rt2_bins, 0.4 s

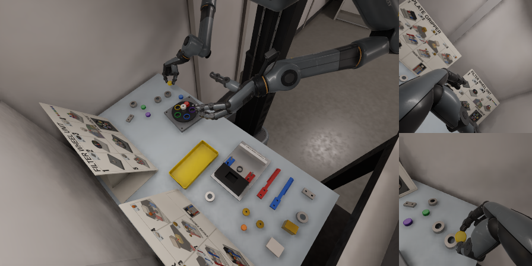R 391 -221 957, 44 23 -87, 31 -95 -9, 11, tips 17 26 123, 25 63 124, 6 44 66, -13 42 59. L 470 180 1231, 44 -89 -9, -84 -45 29, 96, tips 17 13 122, 29 -106 123, 6 -107 125, -18 -107 121. Camera 718 485 1643, -29 -44 -85, -77 64 -6

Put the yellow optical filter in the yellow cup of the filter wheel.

0 157 192 140 128 127 180 255 128 128 128 128 128 128 128 128 128 128 128 128 128 128 128 128 128 128 0 128 128 128 128 128 128 128 128 128 128 128 128
